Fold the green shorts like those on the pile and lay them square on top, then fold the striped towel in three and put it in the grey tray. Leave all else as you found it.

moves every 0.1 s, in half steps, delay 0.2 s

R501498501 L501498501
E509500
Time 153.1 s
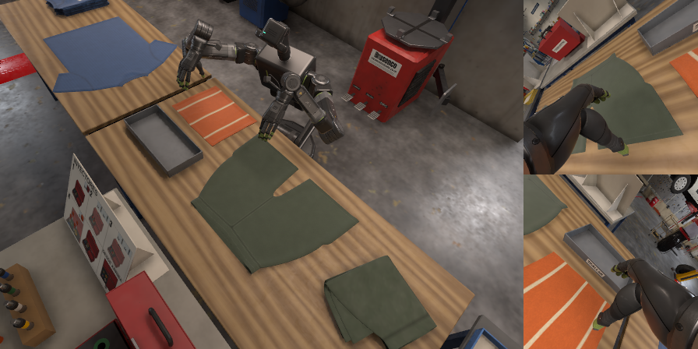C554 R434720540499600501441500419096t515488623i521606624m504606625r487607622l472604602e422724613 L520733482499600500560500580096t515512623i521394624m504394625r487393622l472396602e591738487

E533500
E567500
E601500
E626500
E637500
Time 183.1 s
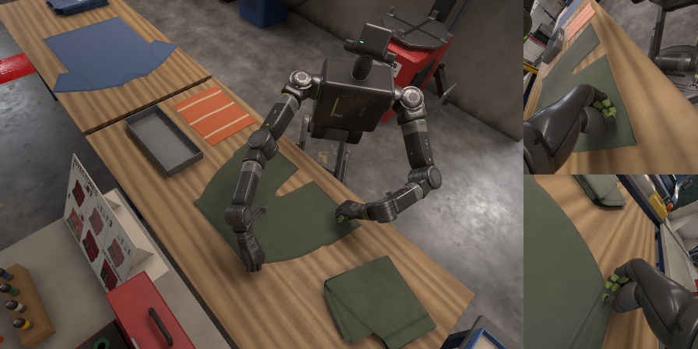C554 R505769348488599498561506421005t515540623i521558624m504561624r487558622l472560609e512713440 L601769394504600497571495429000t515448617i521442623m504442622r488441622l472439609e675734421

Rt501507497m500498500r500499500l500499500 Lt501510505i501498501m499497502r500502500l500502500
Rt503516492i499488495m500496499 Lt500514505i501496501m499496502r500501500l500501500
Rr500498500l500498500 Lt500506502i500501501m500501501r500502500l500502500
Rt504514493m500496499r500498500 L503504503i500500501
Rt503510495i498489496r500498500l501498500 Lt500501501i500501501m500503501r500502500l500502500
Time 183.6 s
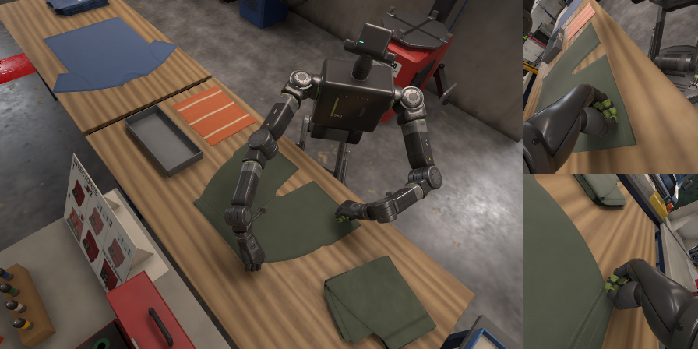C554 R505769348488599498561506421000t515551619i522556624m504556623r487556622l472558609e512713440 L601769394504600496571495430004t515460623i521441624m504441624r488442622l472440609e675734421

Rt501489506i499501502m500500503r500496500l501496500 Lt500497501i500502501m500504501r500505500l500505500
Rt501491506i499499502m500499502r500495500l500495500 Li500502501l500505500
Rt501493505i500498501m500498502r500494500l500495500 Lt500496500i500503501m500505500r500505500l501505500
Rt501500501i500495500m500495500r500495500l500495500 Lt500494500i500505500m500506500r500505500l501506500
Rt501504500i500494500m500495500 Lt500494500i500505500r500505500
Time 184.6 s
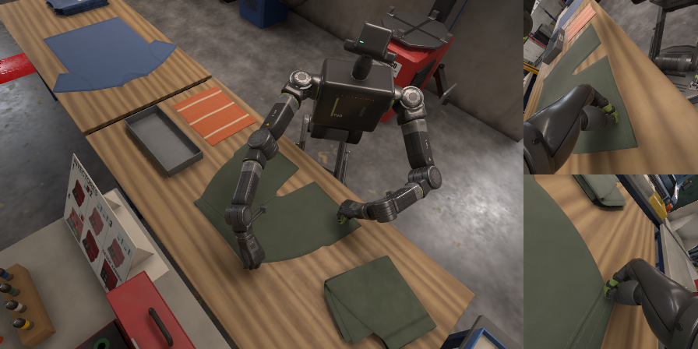C554 R505769348488599498561506421000t514543625i521551626m503549627r487547622l472549609e512713440 L601768394504600496571495429000t514458626i521448626m504450626r488453622l472451609e675734421

Rt507542476
Rm503489494
Rt508537478
Ri496477488 Lm500512494
Rt508535479
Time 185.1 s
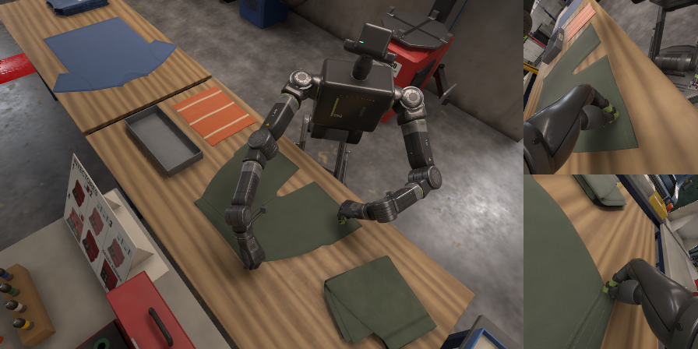C554 R505769348488599498561506421000t513552623i522549625m502548625r487547622l472549609e512713440 L601768394504600496571495429000t514451624i523450626m506453625r488454622l472451609e675734421

hold
Rt507533480i496478488 Lt507463479i496522489m502510494r500499500
Rt505519490i497487494m502495497r500504500l500504500 Lt505477488i498511495m501504496r499496500l500496500
Rt503496499i499500499m502506500r500508500l499509500 Lt503501498i499499499m501493500r499489501l501494500
Rt503486501i500509500m501510500r499510500l500511500 Lt502513501i499494500m501490501r500492500l500489500
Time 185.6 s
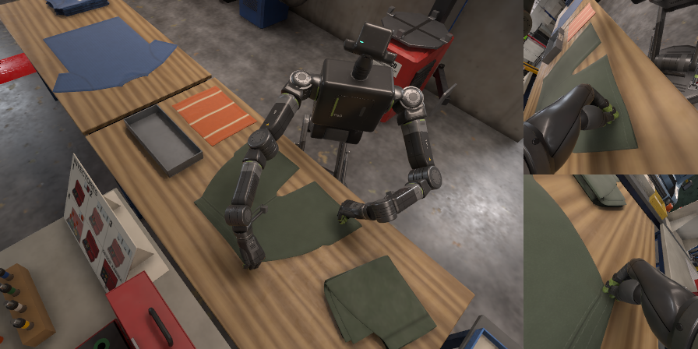C554 R505769348488599498561506421000t513552623i521550625m502548625r487548622l472549609e512713440 L601768394504600496571495429000t513450623i522450626m502454625r488453622l472450609e675734421

Rt504484502i502512501m502510500r500508500l500507500 Lt502515501i500489500m500490501r501492500
Rt502484503i501511500r500506500l501505500 Li500492499r500496499
Ri500510501m501507502 Lt501508501i499492500m501494501l500497500
Ri500508501 Li498493501m501495501r500498500l500499500
Rt501492501i500511501m500505501r500504500l500504500 Lt500507501i498490501m501491501r500495500l500496500
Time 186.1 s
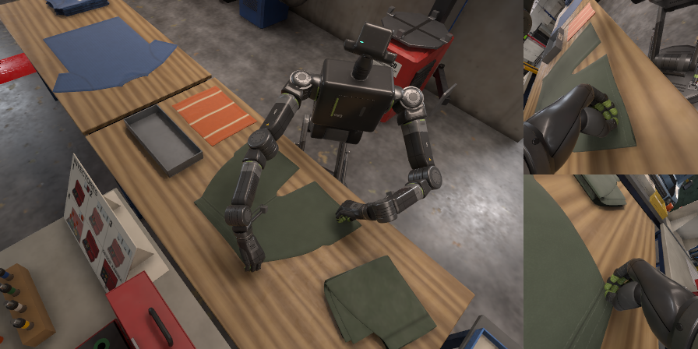C554 R505769348488599498561506421005t514538624i521558624m504558625r487559622l473561609e512713440 L601769394504600496571494429004t515463624i522443624m503445624r487442621l472439609e675734421

Rt501491501i500511501m500507501r500504500l500504500 Lt500508501i499489501m501490501l500496500
Rt501491501i500511502m500507501l500504500 Lt500508501i499489502m500490502l500496500
Rt500493501m500506501 Lt500506500i500491502m500492502
Rt500491500i500511501m500509500r500505500l500505500 Lt500509500i500488502m500489502r500495500l500495500
R503502503t500492500i500510501m500508500 L501504502m500490502
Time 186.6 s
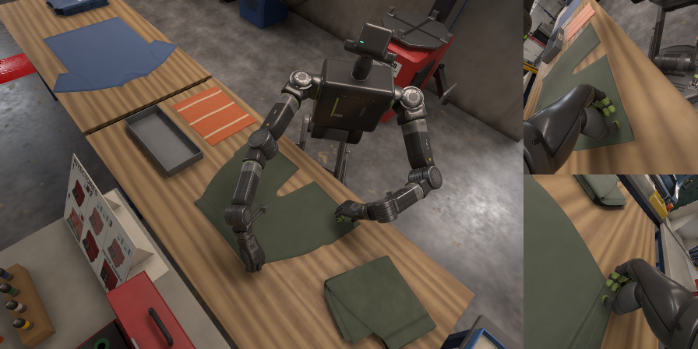C554 R505769348488599498561506421021t515529625i521566625m504564625r487563622l473565609e512713440 L601768394504600496571494430020t515471624i520436624m505436624r487437621l472435609e675734421

Rm500507500 Lt500502500i501490501m500491501
Rt500498500i500507501m500505500 Lt500498500i501491501m500493501
Rt501513498i500498500m500498500r500498500l500499500 Lt501488498i501502500m500501500r500502500l500502500
Rt502527493i500489498m500493499 Lt502478494i500511498m500507499
Rt504538485i500482495m500488497 Lt503468488i500518496m500511498
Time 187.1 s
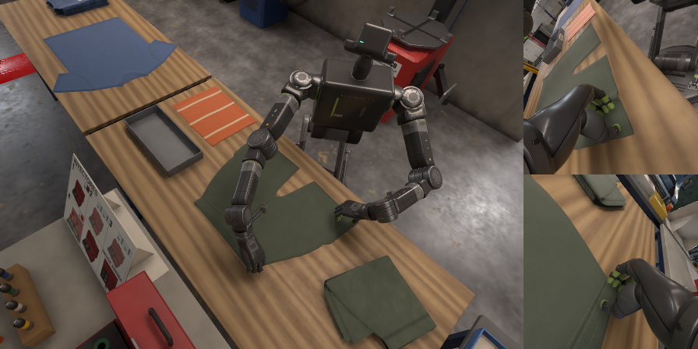C554 R505769348488599498561506421033t515524624i521572625m504572625r487567622l473569609e512713441 L601768394504600497571495430030t515473624i520428625m505428625r487433621l472431609e675734421

Rt503531486i500482495m500490497l500498500 Lt503474488i500517495m500510497r500502500l500501500
Rt502515492i500490497r500499500 Lt501486494i500509498m500505499l500501500
Rt500497502i500498500m500501501r500502500l500501500 Lt500504502i500501500m500498501r500499500l500499500
Rt499479508i500506502m500508503r500505500l500505500 Lt499521507i500493502m499491502r500494500l500495500
Rt498469509i500511503m500511503r500507500l500507500 Lt498529508i500488503m499489503r500492500l500493500
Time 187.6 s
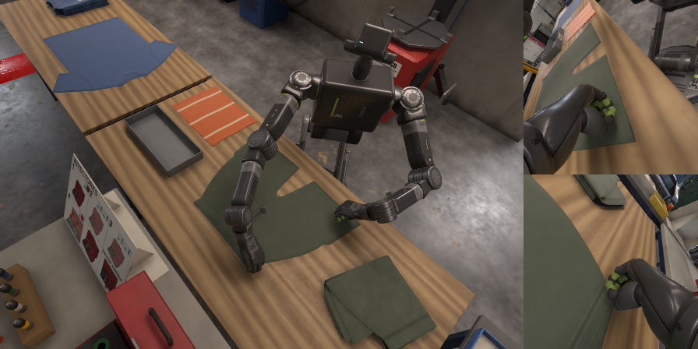C554 R505770348488599498561506421000t517553615i521560623m504560622r487565622l473567609e512713441 L601769394504600497571495429000t517449616i521440623m505440623r487435621l472433609e675734421

Ri500512503m500510502 Li500487502m499489502
Ri500512502m500508502 Li501487502m500491502
Ri500510501m500506501 Li501489502m500493502
Ri500509501 Li501491502m500494502
hold
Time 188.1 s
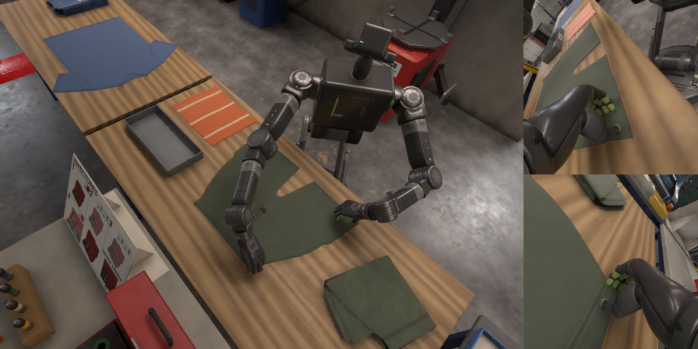C554 R505769349488599498561506421034t515523624i521570625m504572625r487572622l472574609e511713441 L601768394504600496571495430033t515477624i521430625m504429625r487428621l472426609e675734421

Li500493501
Rt500495500i501510500m500505500r500504500l500504500 Lt500504500i500490501m500493501r500497500l500496500
Rm500506500 L501506502t500505500i500489500m500492501r500496500l500495500
R501502502i501510500 Li500489500m500492501
hold
R503502501t500495500i500510500m500506500r500505500l500505500 Lt500504500i500491500m500492500r500496500l501497500
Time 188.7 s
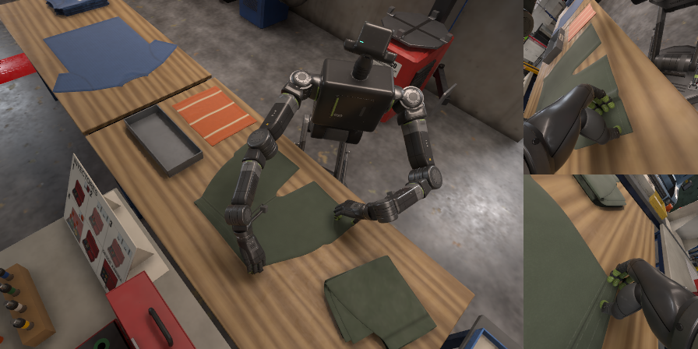C554 R505769348488599498561506421044t515519624i521578625m504578625r487576622l472578609e512713441 L602768394504600497571495430043t515481624i521423626m504423625r487425621l472422609e675734420

Rm500506500 Lt500505500i500492500m500491500r500495500l500496500
Lr500496500l500496500
hold
Ri500504501 Li500498500
R502504504498500495500i500503501m500500501 L501508502503500503500i500499500m500498501
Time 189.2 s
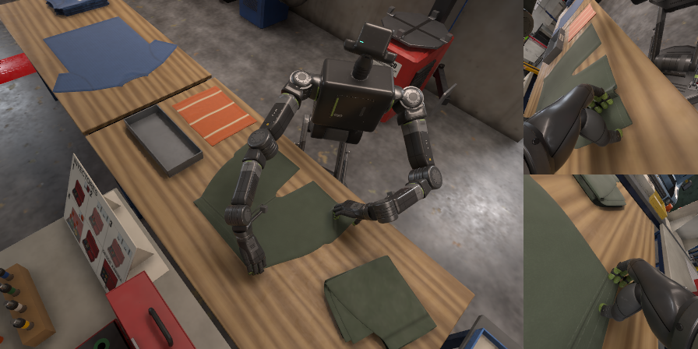C554 R505769348488599498561506421055t515514624i521584625m504584625r487581622l472583609e512713441 L601768394504600497571495429056t514487624i521415625m504416625r487419621l472417609e675734421

R500504504496498491500t500503500i500501501m500501500r500498500l500498500 L501508502507500506500i500501500m500499501
R500504504495498489500t501509499i500495500m500498500 L503508501508500508500m500500501
R502504504493500490500t501517498i500490499m500496499 L503508501508500508500i500502500m500500501
Rt502524495i500487498m500494499 Li500502500m500500501
Rt502519497m500494500r500497500l500498500 Lt501500500i500503500
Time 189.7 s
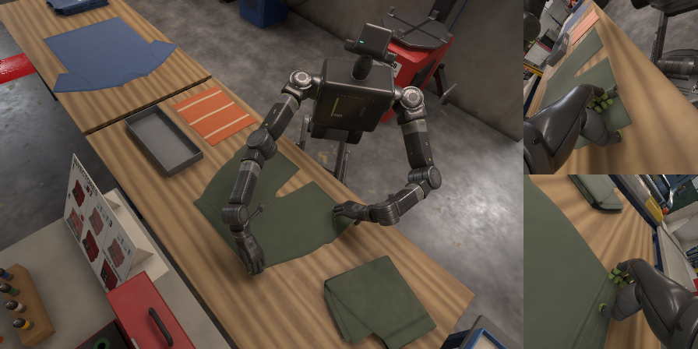C554 R505769348495600495562499422052t515516624i521583626m504583625r487579622l472581609e510714442 L601769394498600502571502429056t514487624i521416625m504417625r487419621l472417609e675735421

Rt501508499i500495500m500495500r500495500l500495500 Lt501499500i500503500m500501500
Rt500498501m500496500r500494500l500494500 Lm500501500
Rt499495502i500499501m500497500r500494500l500494500 Li500502500
Rr500495500l500495500 Li500502500m500502500
Rt499496501
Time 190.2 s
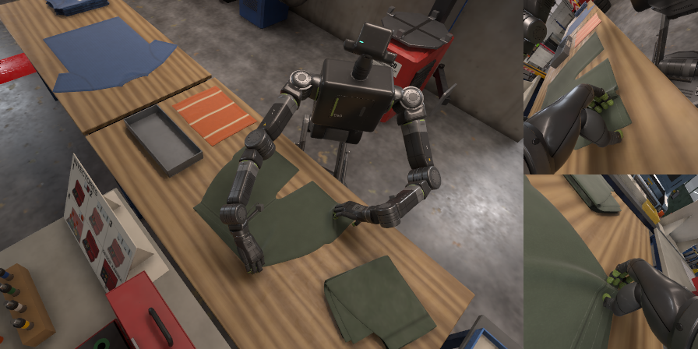C554 R505769348496600493562497421026t516533622i521572625m504576625r487574622l472576609e509715443 L601769394498600503571503429054t515487624i521419625m504418626r487419621l472417609e675735421

Rt499496501r500498500l500498500
Ri500501500r500498500 Lt501498500m500502500
Rt500496501l500499500
Rt500495501
hold
Ri500501500r500501500 Lr500504500l500504500
Rt500492502i500503501m500501501r500504500l500504500 Lt501492500i500504500m500502500r500506500l500506500
Rt500488502i500505501m500503501r500508500l500508500 Lt501481498i500509499m500505499
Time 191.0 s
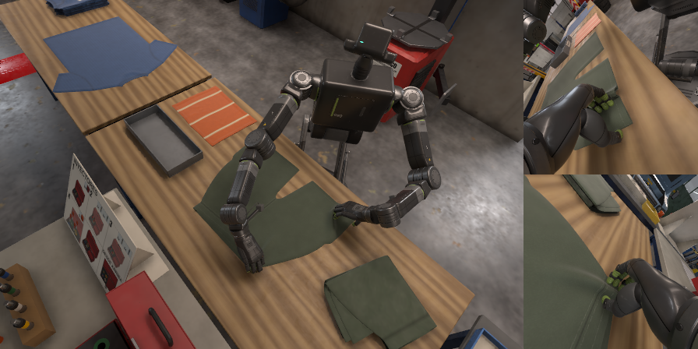C554 R505769348496600493562497421029t515529623i521572625m504575625r487568622l472571609e509715443 L601769394498600502571503429053t515487624i521420625m504420625r487420621l472418610e675735421

Rt500487501i500505500r500509500l500509500 Lt502470494i500515498m500508498l500503500
Rt500488501i500504500m500502500 Li500513498m500508498r500503500l500503500
Rt500489501 Lt500512502i500495501m500497501r500497500l500497500
Rt500490501 Li500489502
R500506504 Lt499521504i500486502m500492502
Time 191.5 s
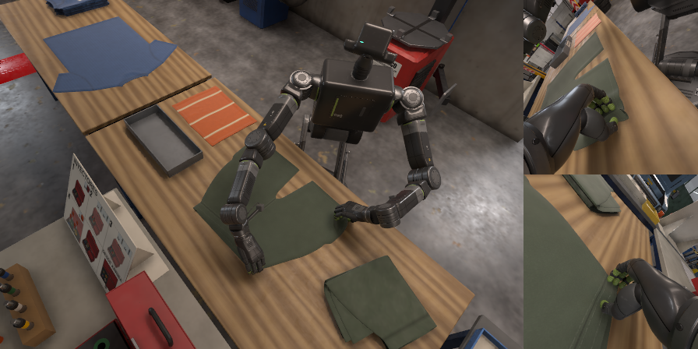C554 R505769348496600493562497421043t515519624i521577626m504578626r487578622l472580609e509715443 L601769394497600503571504429018t516463620i521432624m504428624r487426621l472424610e675735421

Rt501492500 Lt499513501i500490500m500495501
Lt499511501i500494500
Lt500511501
Lt500510501i500499501m499499501
Rt501499500i500499500r500497500l500497500 Lt500502500i500503500m500503500r500502500l501502500
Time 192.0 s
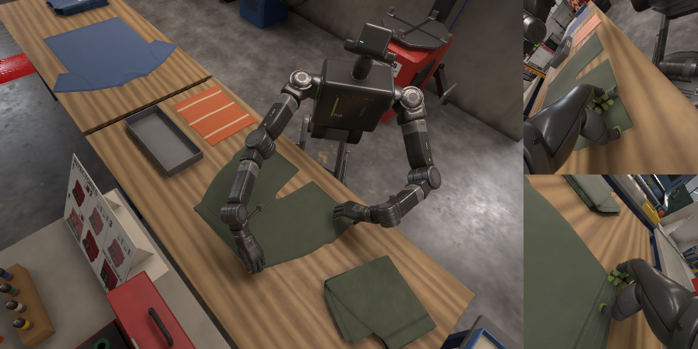C554 R505769348496600493562497421049t514514624i521578626m504578625r487578622l472580609e510715442 L601768394498600503571504429048t515482624i521417626m504421625r487422621l472420610e675735421

R499504503t501513499i500493499m500496499r500494500l500494500 Lt500500501i500504500m500504500
Rt502527495i500486497m500492498
Rt503537489i500480495m500489497r500495500l500495500 Li500505500
Rt503527492i500485497m500490498r500495500l500495500 Lt500497500i500502500m500501500r500502500l500502500
Rt501508498i500493499m500494500r500493500l500493500 Lt501486497i500508499m500505499r500505500l500505500
Rt499494504i500499501r500492500l501492500 Lt501478494i500511498m500507498
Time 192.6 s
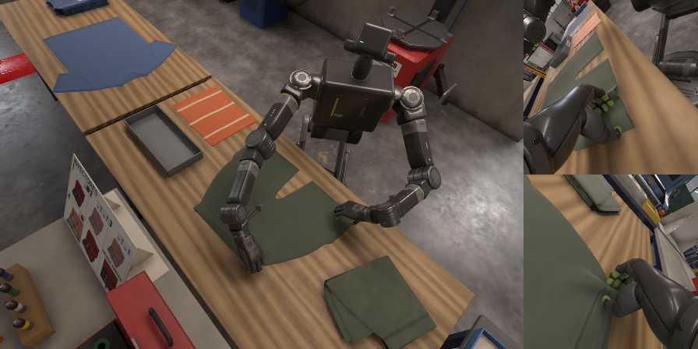C554 R505770349496600493562497421009t516542618i521562622m504569623r487572622l472574609e510715442 L601768394498600502571503429043t515481625i521422626m504424625r487424621l473422610e675735421

Rt499492504m500498501r500493500l501493500 Lt501485497i500508499m500505499r500504500l500504500
Rt499492503i500500501m500499501r500496500l500496500 Lt500493499i500506499m500504500r500504500l500504500
Rt499490502i500504501m500503501r500502500l500503500 Lt500503502i500502500r500504500l500505500
Rt499486503i500509502m500507501r500509500l500509500 Lt499504502m500502501r500505500l500505500
Rt499485503i500511502m500508501r500510500l500510500 Lt499505502i500500501
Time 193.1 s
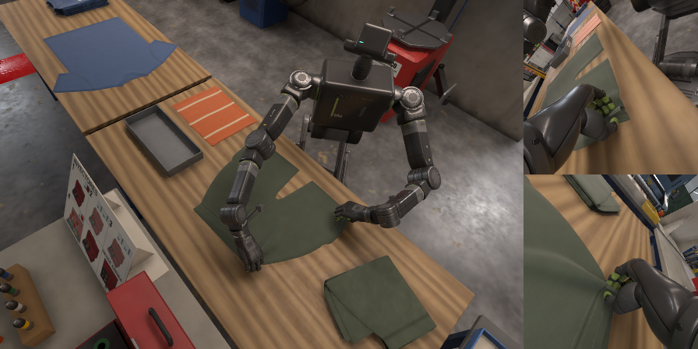C554 R505769348496600493562497421011t516537621i521561624m504564624r487562622l472564609e509715442 L601769394497600503571504429018t516464621i521430624m504431624r487431621l473429610e675735421

Rt500486502i500510501m500507501 Lt499504501r500503500l500503500
Rt500488501i500507500m500503500 Lt500504501m500501500r500502500
Rt501490501i500505500 Lr500502500l500502500
Rt501492501i500502500m500499500 Lt500503501m500501500
Rt501498501i500499500r500497500l500497500
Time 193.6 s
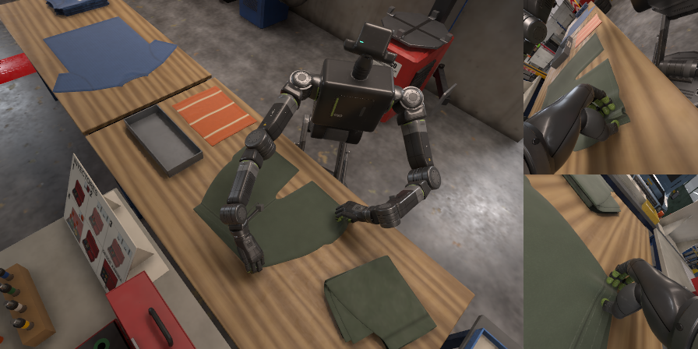C554 R505769348496600493562497421036t514523624i521574625m504573625r487573622l472574609e510715442 L601769394497600503571504429022t515468623i521431625m504433625r487436621l472434610e675735421

Rt501513498i500494499m500497499r500496500 Lt500505501m500499500r500497500l500497500
Rt503528493i499486497m500494498l500497500 Lt500507501m500498500r500494500l500494500
Rt505540485i499480495m500490497 Lt500507501m500497500r500493500l500493500
R501502502499500498500t503528489m500491498r500497500l500497500 Lt500507501i500499500m500497501
Rt501510496i500491498r500495500l500494500 Lt500508501m500497501
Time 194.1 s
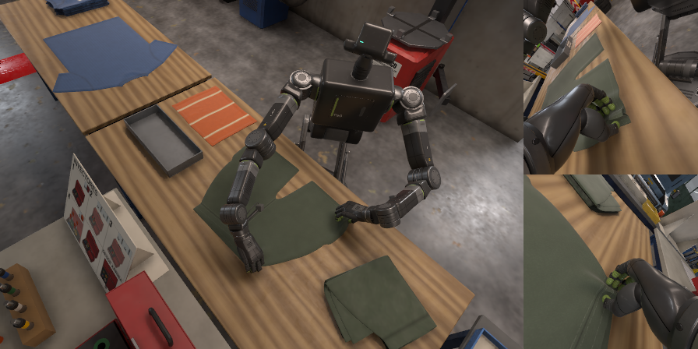C554 R505770349496600493562497421006t517544619i520563623m504567623r487569622l472571609e510715442 L601769394497600503571504429025t515471624i521431625m504432625r487431621l472429610e675735421

Rt500499501i500495499m500498500r500495500 Lt500508501
Rt499495503i500497500m500499501r500496500l500495500 Lt500508501
Rt499494503 Lt500503501r500503500l500503500
Rt499491504i500500501m500501501r500501500l500501500 Lt501491498i500504499m500502499r500506500l500505500
Rt499486504i501503501m500503501r500504500l500504500 Lt502478494i500511498m500506499
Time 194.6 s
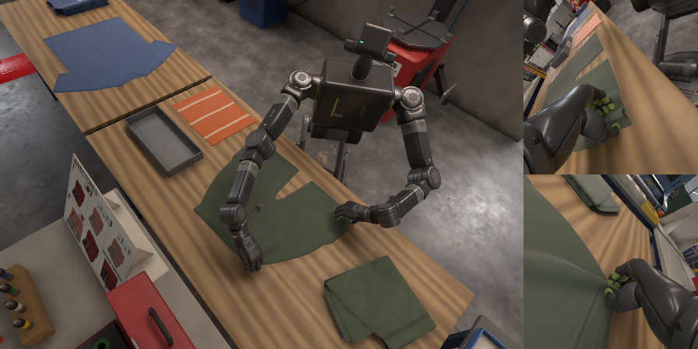C554 R505770348497600493562496421006t517543620i520563624m504564624r487563622l472564610e510715442 L601769394497600503571504429030t515475624i521430625m504430625r487430621l472428610e675735421

Rt499486503i501505501m500504501r500505500l500505500 L503504503t504467487i500517495m500509497
Rt499486502i501505501 Lt503475490l500502500
Rt499487502i500504501m500502501 Lt502488496i499509498m500505499r500503500l500504500
Rt499494502i500501501m500499501r500498500l501498500 Lt501498500i499506499m500502500
Rt500502500i500499500m500499500r500495500l501496500 Lt501499500r500504500l500504500
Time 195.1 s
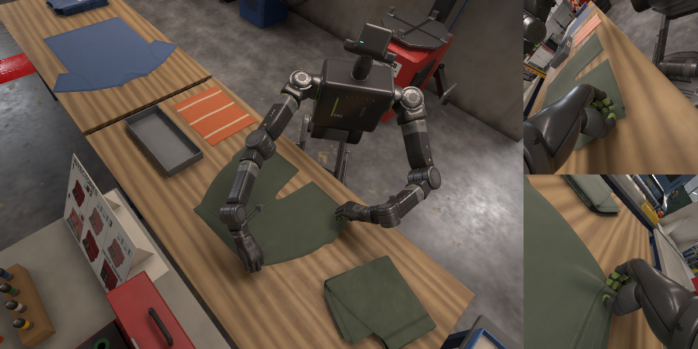C554 R505769348497600493562496421023t515529623i521567625m504567625r487568622l472569609e510715442 L601769394497600503571504429001t516454618i521438623m504438623r487436621l472433610e675735421

Rt502515496i499492498m500496498 Lt500501501i500504499m500502500r500504500l500503500
Rt503526491i499486496m500493497r500496500l500497500 Lt500504502i500502500m500501501
Rt503528489i499485495m500493497 Lt500503502l500502500
Rt503525488i500485495m501492498l500498500 Lt501495499i500505499m500502500
Rt503523488i500484494r500498500l500498500 Lt502489496i500507498m500503499r500501500
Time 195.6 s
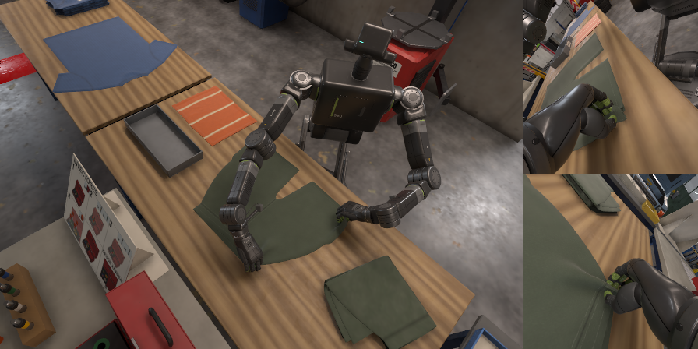C554 R505770348497600493562496421004t516543620i520561624m504562623r487562622l473565609e510715442 L601769394497600503571504429004t515458621i521440624m504439624r487441621l472438610e675735421

Rt503524487i500483494m501492498r500498500l500497500 Lt503478489i500514495m500507497l500501500
Rt503525487i499482493m500491497r500497500l500497500 Lt504475487i499516494m500508497r500502500l500502500
Rt503525486i498481493r500497500 L504502500503500501500t504475486i499517493
R504500505m500490497l500498500 Lt504474485m501508497
Rt503526485i499480492r500498500l500498500 L503502501500500500500t505474485i499519493m501509497r500502500l501502500
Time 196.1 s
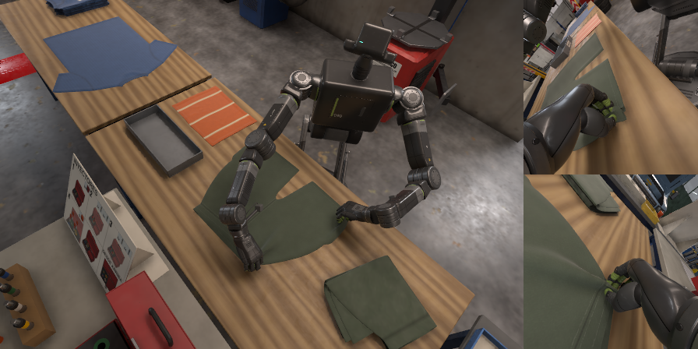C554 R505769348497600493562496421002t517545620i521562624m504561624r487559622l473561609e510715442 L601769394497600504571505429000t515455621i521441624m504441624r487442621l472441610e675735421

Ri500479492m500490496
Rr500498500 Lt504473485
Rt504527485l500499500 Lt505472484i500520492m500510496r500502500l500502500
Rm501490496
Lt505471484r500502500
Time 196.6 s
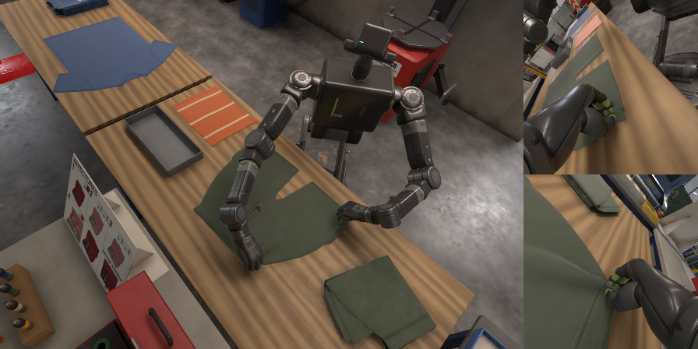C554 R505769349497600493562496421002t516545620i519562625m503560624r487557622l472559609e509715443 L602769394497600504571505429000t515455621i520441625m504442624r487444622l473443610e675735422

Ri501478492l500499500 Lm501511496r500502500l500501500
Rr500499499
Lt504471483i497521491
Rt504528484i500478491m500489496r500498500l500499500 Lr500502500l500501500
R502498504 L502498504m501511495
R502492504i500477491 L498480510499500498500t504471483i490516493m501512495l500502500
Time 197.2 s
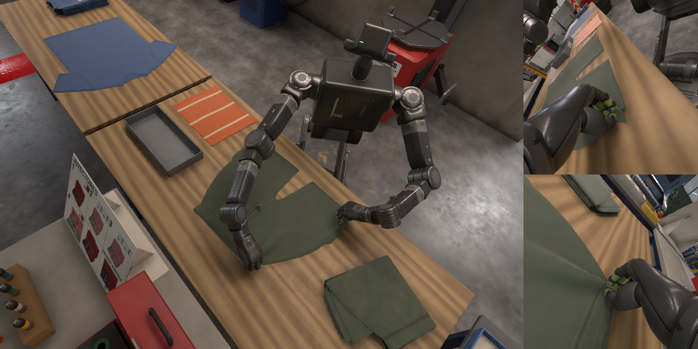C554 R505769348497600493562496421001t516545621i520562625m504560625r487556622l472557609e509715443 L601769394497600504571505430000t517454621i530445624m504442625r487446622l472445610e675735421

R502486504498500501500t504529484m501489495 L495462513
R502480504l500499500 L492450512497500499500
R502478504m501489495r501499499 L490450513t507472484i497520491m501513494r500501499
R501476502t505529483i502476490 L487450515499500498500
R503478501498500501500 L488450516499500498500i498521491r501502500
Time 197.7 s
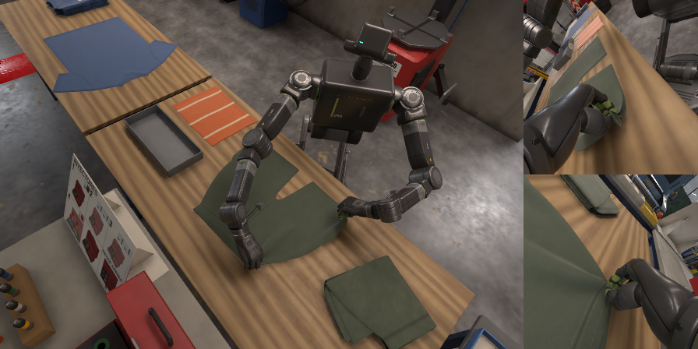C554 R505766349497600492562496422001t515545621i518562626m503559625r487555622l472556609e507715444 L600760396498600502571503430000t512452620i521443625m504441626r487447622l472447610e675733420

R503478501r500499500 L488450516499500498500m501514493
R502478504 L487452519499500498500t507472483l500501500
R500478504498500501500e490488502 L485454520m500515493r500502499
R501480506 L481456521497500499500
R498482505498500501500 L480458524497500497500
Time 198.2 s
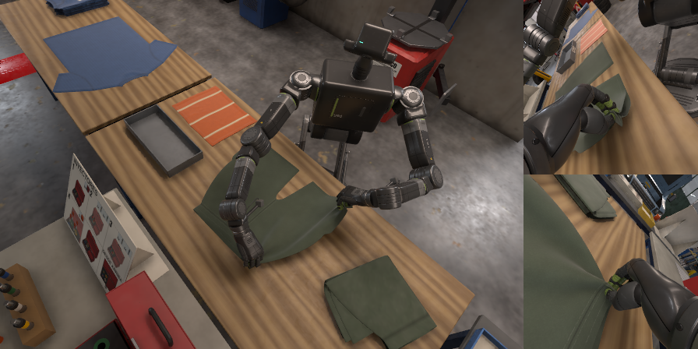C554 R505762349497600491562495422000t515545621i517562626m503559625r488554622l472556609e504714445 L596748400500600502571501430000t513452621i525445625m505441626r488448622l472447610e672728417

R499482507 L479458527497500497500
R499482507498500501500 L476458530497500497500
R499484507496500500500 L477458532497500497500
R499486507 L476460535498500496500
R497484508496500502500 L475460533498500496500
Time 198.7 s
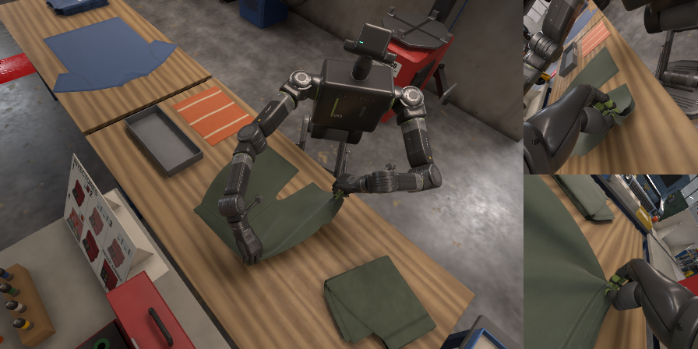C554 R504758350496599489562494422000t515545621i517562626m503559625r488554622l472556609e501713448 L589737407502600498571497430000t513452621i525445625m503441626r487448622l472448610e667724415

R499484507 L471460534497500497500e475468489
R499486507498500501500 L471460534497500497500e479456487
R499486507497500499500 L472462536497500497500e483450486
R499486507 L477468532497500497500e484454489
R500492504498500501500 L488480518e490472493
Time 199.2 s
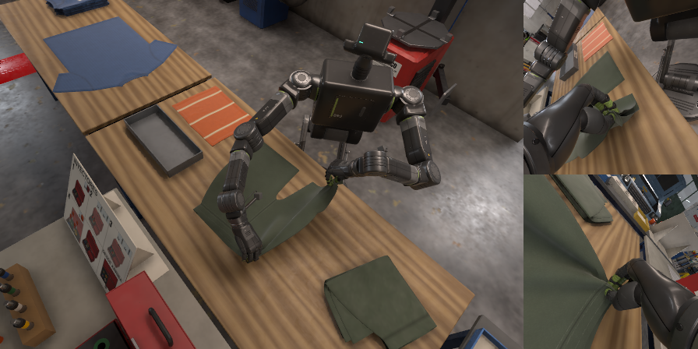C554 R503755351496599487563492422000t515545621i517562626m503559625r488554622l472556609e498713450 L582728415506600496571493430000t513452621i525445625m503441626r487448622l472448610e661714412

Le497490499
L504498500
hold
hold
R502496504
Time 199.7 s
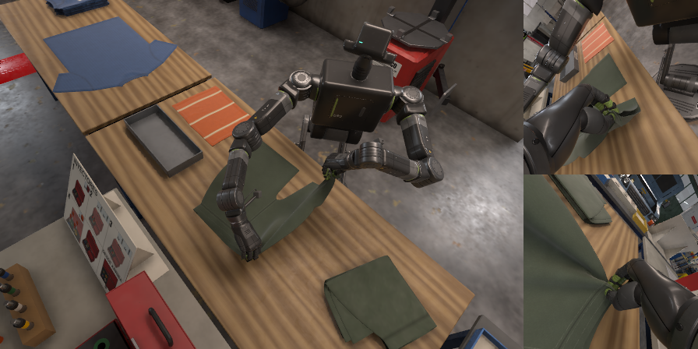C554 R503754351496599486563492422000t515545621i517562626m503559625r488554622l472556609e497713451 L580725417506600495571492430000t513452621i525445625m503441626r487448622l472448610e660711412

hold
hold
hold
B499499500
B495494500
B487485500
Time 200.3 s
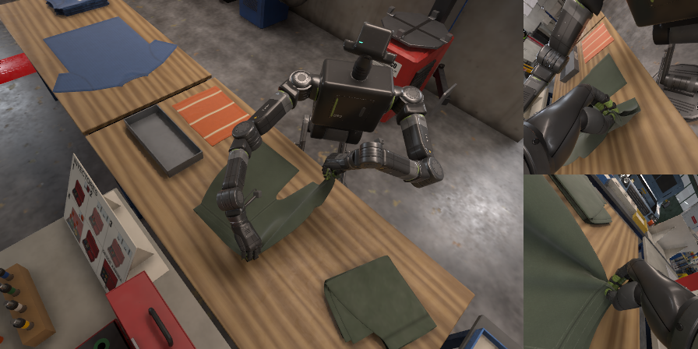C554 R502754351496599486563492423000t515545621i517562626m503559625r488554622l472556609e497713451 L580725417506600495571492430000t513452621i525445625m503441626r487448622l472448610e660711412

B479475500
B471465500
B465457500
B460453500
B458450499
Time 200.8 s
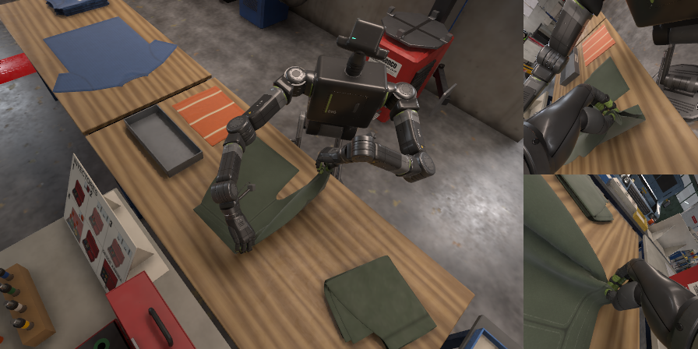C554 R493754363495599486563492423000t515545621i517562626m503559625r488554622l472556609e484713466 L571725429506600495571492430000t513452621i525445625m503441626r487448622l472448610e648711425

Lt507471483 B458450499
B460452500
B463457500
B470464500
B476472500
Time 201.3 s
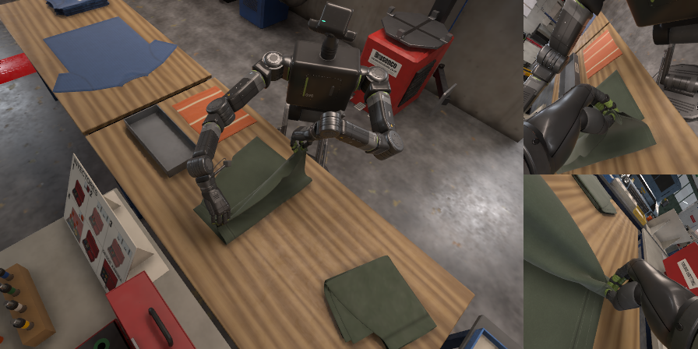C554 R471754388496599486563492422000t515545621i517562626m503559625r488554622l472556609e464713490 L548725454507600495571491430000t513452621i525445625m503441626r487448622l472448610e627711450

B485482500
B493492500
hold
hold
hold
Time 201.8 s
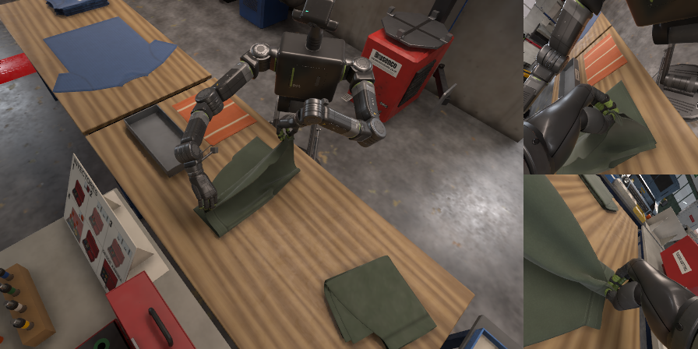C554 R462754399496599486563492422000t515545621i517562626m503559625r488554622l472556609e457713498 L540725465507600495571492430000t513452621i525445625m503441626r487448622l472448610e620711459

hold
hold
hold
hold
hold
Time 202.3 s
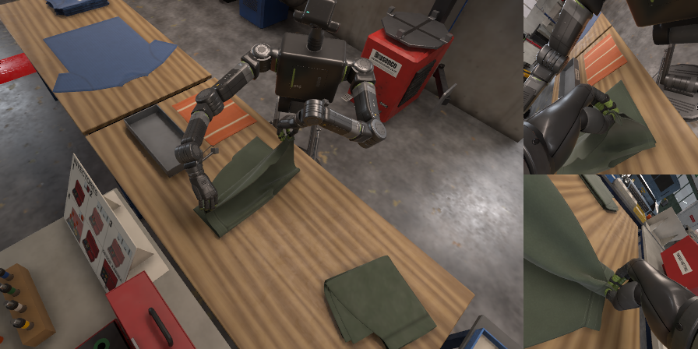C554 R462754399496599486563492422000t515545621i517562626m503559625r488554622l472556609e457713499 L540725465506600495571492430000t513452621i525445625m503441626r487448622l472448610e620711459

hold
hold
hold
R499500503495500498500 L489508514497500499500e495490498
R497502503490498498500 L478518525496502495500e488480497
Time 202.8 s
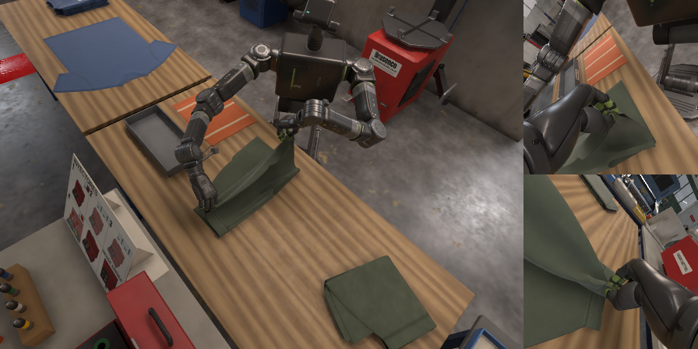C554 R462754399496599486563492422000t515545621i517562626m503559625r488554622l472556609e457713498 L540725464506600495571492430000t513452621i525445625m503441626r487448622l472448610e620711459

R495506504489496496500 L473524532495502493500e479484498
R497502503489496496500 L473522532493500494500
R498504505489498496500t505529483 L474522529494500496500
R498504505489498496500 L474522529494502496500
R497506503489498494500 L474524529496502495500
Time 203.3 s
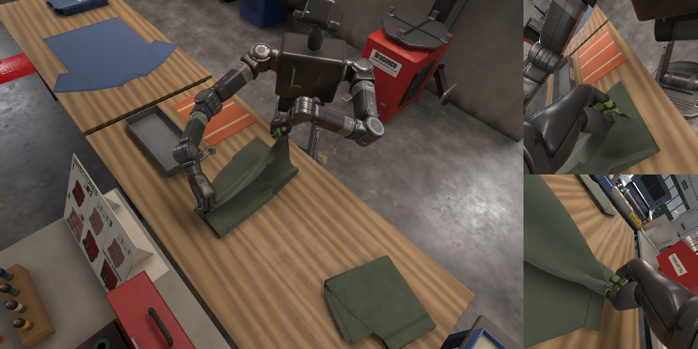C554 R461755399499597477564483425000t515545621i517562626m503559625r488554622l472556609e454717502 L533731471511599490570485430000t513452621i525445625m503441626r487448622l472448610e615708458

R498506501487496495500 L473526532495500493500
R496506502488498497500 L474526531493500494500
R496504502489498496500 L474526531494502496500
R497506503489496496500 L477528528494500496500
R499506503489496494500 L478532525496500495500
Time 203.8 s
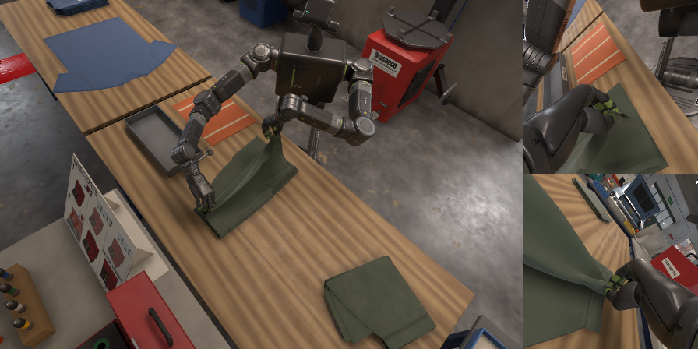C554 R460758399504595468565473429000t516545621i517562626m503559625r488554622l472556609e453721505 L526738478516598485568478430000t513452621i525445625m503441626r487448622l472448610e606709460

R497508503489496494500 L481532526496500495500
R497506503489496496500 L480532524494500496500e474494505
R499508503489496496500 L481536526494500496500e475480502
R499508503487496495500 L480538524496500495500e475474502
R499508503487494495500 L480538524496500495500e472478506
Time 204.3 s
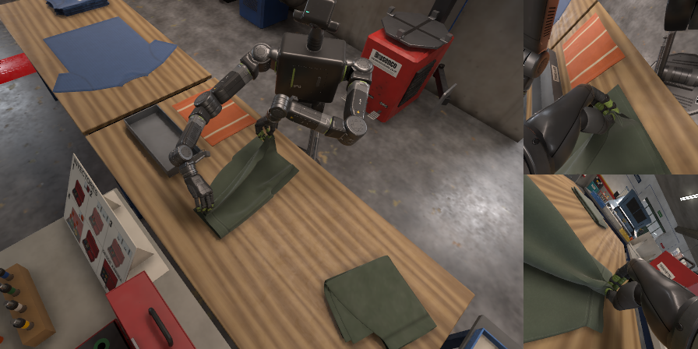C554 R459760399509591459566464435000t516546621i517562626m503559625r488554622l472556609e453725507 L520748484520596480567472431000t513452621i525445625m503441626r487449622l472448610e600709461

R499508503489494494500 L480538524494500496500e469490509
R499508503489494494500 L482538523494500496500e468504512
R499510503489496494500 L482540523496500495500e468514512
R498508501489496494500 L479542522496500495500e465518515
R498508501489496496500m501488495 L478540520497500497500e466528517
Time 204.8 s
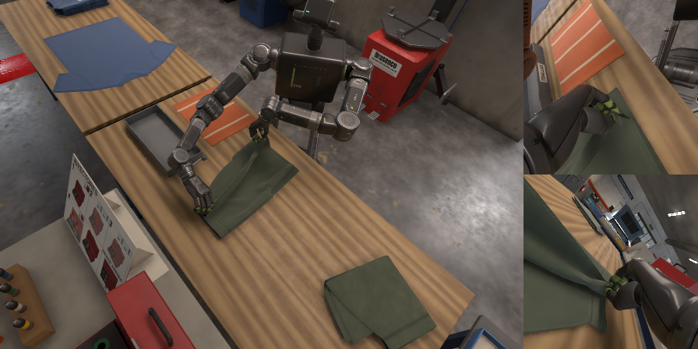C554 R459763399516585450567453443000t516546621i517562626m503559625r488554622l472556609e455729507 L515758490525594476566465433000t513452621i525445625m503441626r487449622l472448610e592707463

L487522515497500499500e480522513
R503500501497500499500l500499500 Le492512506
Rt504528483
hold
hold
